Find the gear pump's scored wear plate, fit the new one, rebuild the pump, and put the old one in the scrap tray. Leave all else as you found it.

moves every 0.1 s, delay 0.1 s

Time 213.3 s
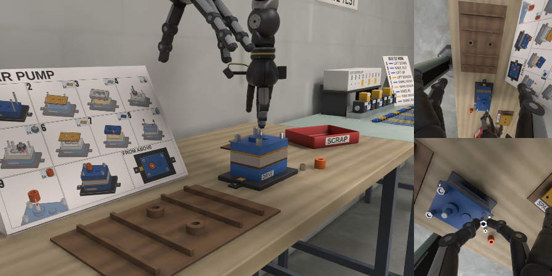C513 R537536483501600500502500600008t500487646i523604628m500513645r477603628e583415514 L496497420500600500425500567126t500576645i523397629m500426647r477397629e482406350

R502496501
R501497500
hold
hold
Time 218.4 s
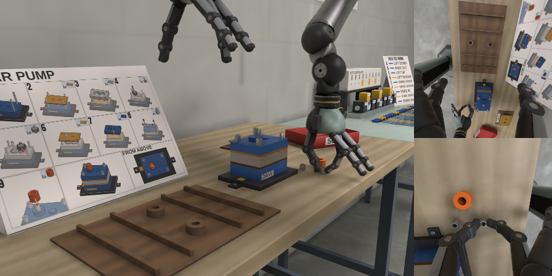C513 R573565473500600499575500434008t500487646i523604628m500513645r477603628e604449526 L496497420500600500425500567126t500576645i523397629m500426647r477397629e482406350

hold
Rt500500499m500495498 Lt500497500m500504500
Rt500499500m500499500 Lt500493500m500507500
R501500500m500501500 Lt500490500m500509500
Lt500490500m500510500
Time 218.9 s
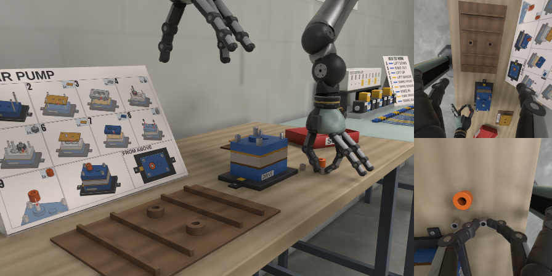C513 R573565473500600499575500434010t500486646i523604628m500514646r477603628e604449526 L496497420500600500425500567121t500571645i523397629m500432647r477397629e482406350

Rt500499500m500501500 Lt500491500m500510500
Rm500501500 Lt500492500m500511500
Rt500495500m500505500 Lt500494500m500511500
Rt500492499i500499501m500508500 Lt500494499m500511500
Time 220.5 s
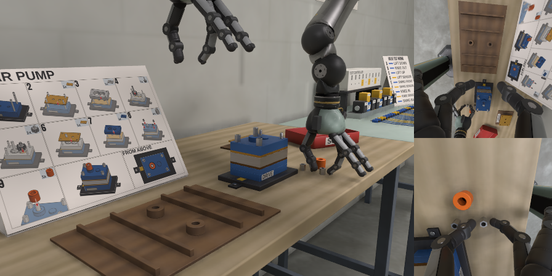C513 R573565473500600499575500434024t500478645i523603629m500520647r477602629e604449526 L496497420500600500425500567036t500532645i523397629m500479647r477397629e482406350

Lt500497499i500501501m500505499
Lt500493497i500503503m500513495r500503502
L503499501500503500500t500496500i500500501m500499500r500500499
L505500504500508500500r500499499e501490509
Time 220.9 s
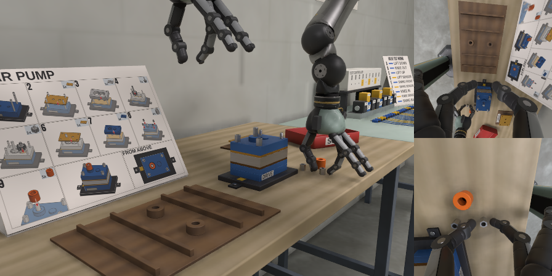C513 R573565473500600499575500434024t500478645i523603629m500520647r477602629e604449526 L496497420500600500426500567019t500524644i523399630m500487644r477399631e482406351

L508500508501515500500t500499501i500499499e502483511
L510499511501521501500e503481516
R501495500 L514499513501527501500i500498498e502486518
R501488499 L518499515502533501500e501493518
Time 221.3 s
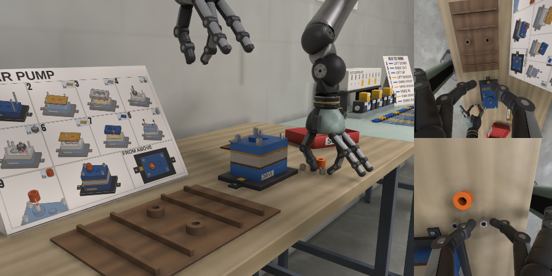C513 R573565473500600499575500434024t500478645i523603629m500520647r477602629e604448526 L499497424499600501446499584024t500522645i523399631m500480647r477397629e483399357

R500480499 L520499517502537501500e500496520
R500474501500501500500 L520499517502538501500e501495522
R498473506 L519499517502538501500e501495520
R494476513 L519499518502539502500e500500520
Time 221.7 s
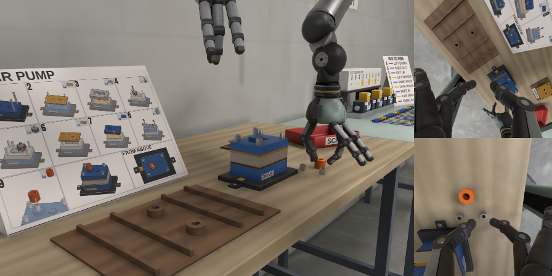C513 R573556474500600499575500434024t500478645i523603629m500520647r477602629e605441528 L508497431499600504499496600024t500522645i523399631m500480647r477397629e484396366

R491482520 L520499519502539502500
R488490525 L520499518502539503500
R485497530 L519499517503538503500
R481499536 L518499517503538503500
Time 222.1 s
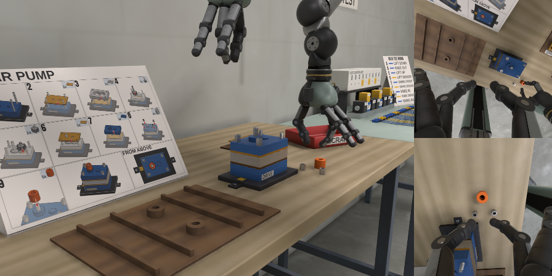C513 R568550483500600499575500434024t500478645i523603629m500520647r477602629e609436531 L516497439498600507556495583024t500522645i523399631m500480647r477397629e485396375

R478499540 L518499517502538503500
R478499544e502491502 L519499517502538504500e507493524
R479499546 L519501517502536504500e508494524
R478498546 L518504516502535504500e507498523
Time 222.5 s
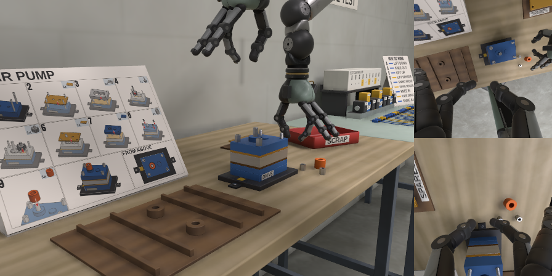C513 R558549502500600499575499434024t500478645i523603629m500520647r477602629e610432532 L524497447499599511592497538024t500522645i523399631m500480647r477397629e488393385

R479498545 L516511514501533504500
R478499544 L514521512501529504500
R477500545 L512531510502523503500
R478498546 L508538508501516502500
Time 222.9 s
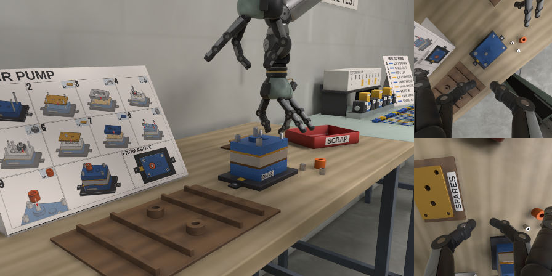C513 R548549522500600499575499434024t500478645i523603629m500520647r477602629e607432531 L531504453499599513600502491024t500522645i523399631m500480647r477397629e490398396

R480497542 L505541504501509501500
R482498537 L504542500
R486499529 L502536497
R490500522 L501528496e499519505
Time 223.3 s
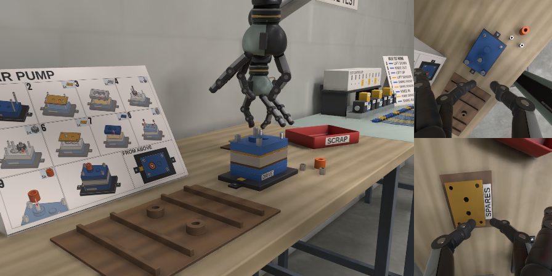C513 R540549539500600498575499434024t500478645i523603629m500520647r477602629e601433528 L533520455499599514598504480024t500522645i523399631m500480647r477397629e489408402

R493501514 L500520496
R497504507 L500513498
R499506503 L500509499500500500500
R500506500 L501506499
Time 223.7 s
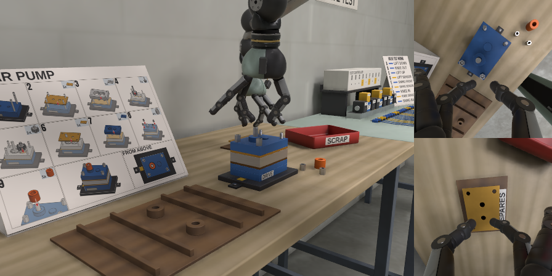C513 R537551547500600499575499434024t500478645i523603629m500520647r477602629e596437524 L532531454499599514598504480024t500522645i523399631m500480647r477397629e489415404

R501504500 L501504499
R501502499 L501503499
R501500499 L501502499
hold
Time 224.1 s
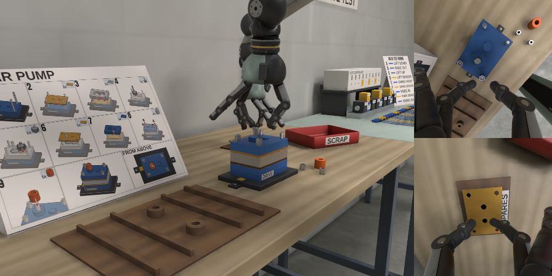C513 R537553547500600499575499434024t500478645i523603629m500520647r477602629e595438523 L533533454499599514598504480024t500522645i523399631m500480647r477397629e489416404

hold
R501499498
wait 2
L500499499
R501499498
L500499498
hold
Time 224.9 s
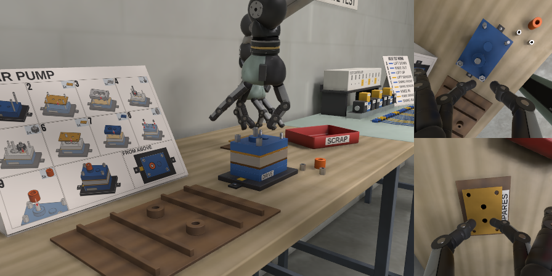C513 R537553547500600499575500434024t500478645i523603629m500520647r477602629e595438523 L532533454499599514598504480024t500522645i523399631m500480647r477397629e489417404

L500499499
hold
L500500499
L501507500
L501513501500499500500
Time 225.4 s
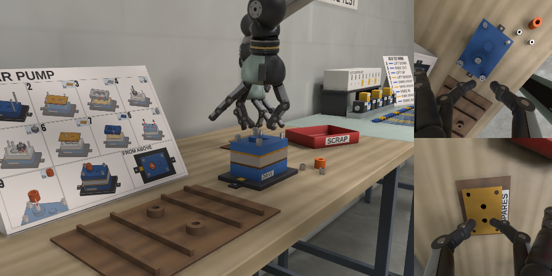C513 R537553547500600499575500434024t500478645i523603629m500520647r477602629e595438523 L532533454499599514598504480024t500522645i523399631m500480647r477397629e489418404

L501514500
L500513499500499500500
L500509498
L500506498
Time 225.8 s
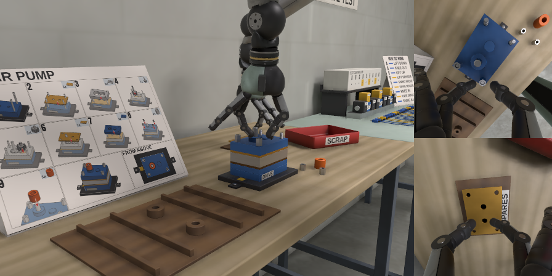C513 R537553547500600499575500434024t500478645i523603629m500520647r477602629e595439523 L532540455499599514598503481024t500522645i523399631m500480647r477397629e490422406

L500503499
L501502500
hold
hold
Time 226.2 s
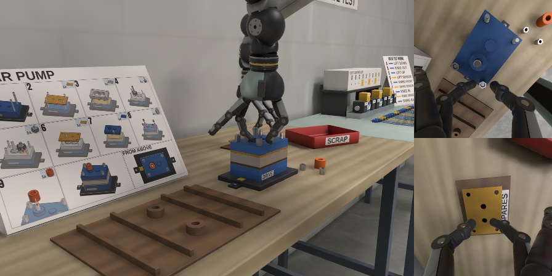C513 R537553547500600499575500434024t500478645i523603629m500520647r477602629e595438523 L532541455499599514598504481024t500522645i523399631m500480647r477397629e490423406

hold
Lt500491500i500497497m500509498r500499499
Lm500510497
Lm500510497
Lm500509496
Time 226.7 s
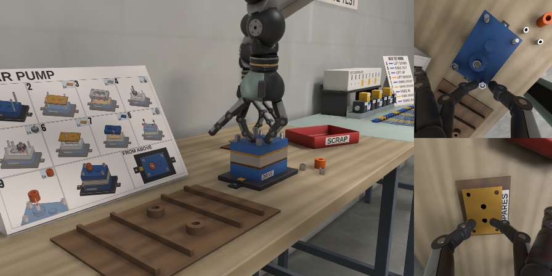C513 R536553547500600499575500434024t500478645i523603629m500520647r477602629e595438523 L532541455499599514598504481012t500516645i523399631m500486645r477397628e490423406

Lt500497500m500509496
Lt500496499m500509496
Lt500495499
Lt500494498
Lt500493497
Lt500492497
Lt500492496
hold
L501499499501499500500
L501499499501491499500
